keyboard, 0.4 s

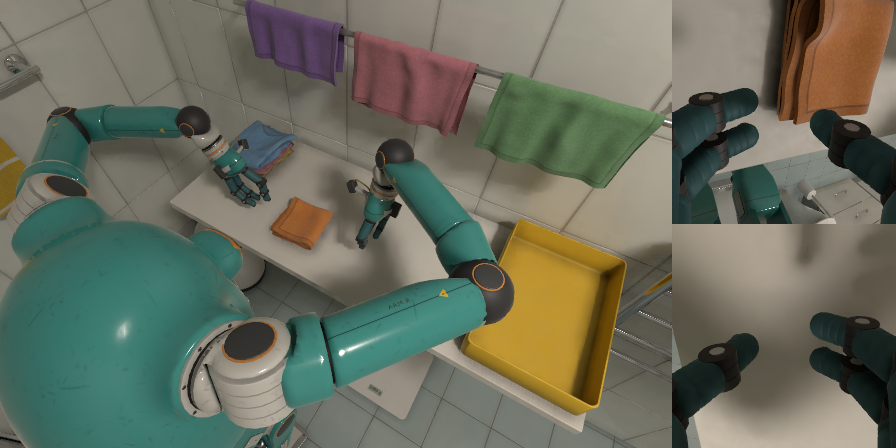R 58 730 520, -18 98 -9, 52 17 84, 30, tips 0 -24 146, 12 23 147, -12 23 147. L -213 724 645, 49 84 -21, 77 -54 -34, 30, tips 0 24 145, 12 -23 147, -12 -23 147. Base. Camera 1667, -2 79 61, 100 2 0

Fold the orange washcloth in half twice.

L> a3 r6 w2 i1 j2 x1
